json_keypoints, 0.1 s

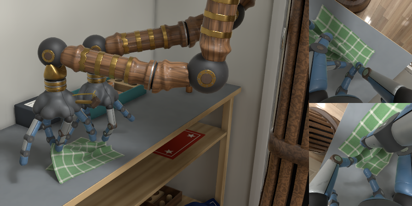R 490 311 53, -4 0 -100, 100 -6 -4, 36, tips 0 -28 179, 144 0 160, 0 27 179, -142 0 161. L 455 494 80, -4 1 -100, -99 9 4, 0, tips 0 -8 175, 115 0 177, 0 -26 175, -115 0 177. Base. Camera -531 1216 700, 61 -70 -37, -75 -67 3
{"right": {"points": [494.6, 311.0, 172.4, 462.2, 312.7, 53.6, 517.6, 309.6, 51.4], "thumb": [0.0, -27.8, 178.7], "index": [143.5, 0.1, 159.8], "middle": [0.2, 27.3, 178.9], "ring": [-142.0, 0.0, 161.2]}, "left": {"points": [459.2, 492.9, 199.7, 444.6, 494.6, 80.2, 464.5, 492.7, 79.4], "thumb": [0.0, -7.9, 174.8], "index": [115.0, -0.1, 177.1], "middle": [0.5, -26.0, 174.9], "ring": [-114.8, 0.0, 177.3]}, "base": [0.0, 0.0, 0.000]}

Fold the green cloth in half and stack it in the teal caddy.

{"right": {"points": [493.6, 311.1, 169.2, 460.9, 312.8, 50.3, 516.9, 309.7, 48.2], "thumb": [0.0, -28.2, 178.7], "index": [146.5, 0.0, 157.0], "middle": [0.2, 27.7, 179.3], "ring": [-145.8, 0.0, 157.9]}, "left": {"points": [459.4, 492.9, 199.6, 444.8, 494.6, 80.1, 464.7, 492.8, 79.3], "thumb": [0.0, -31.8, 157.0], "index": [114.3, -0.1, 177.9], "middle": [0.5, 6.6, 153.4], "ring": [-114.9, 0.0, 177.2]}, "base": [-0.1, 0.2, 0.000]}
